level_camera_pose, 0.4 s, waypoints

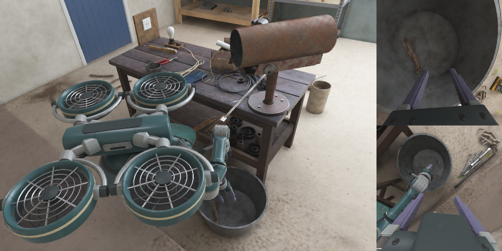R 76 888 733, 0 100 0, 10 0 -99, 80. L 127 1231 810, 28 96 -3, 96 -29 -7, 56. Camera 1421, -5 64 77, 100 8 0
R519722433500600500510500401080 L532808453528596497596471493056

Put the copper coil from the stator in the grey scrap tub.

L544796450535594496593465493056
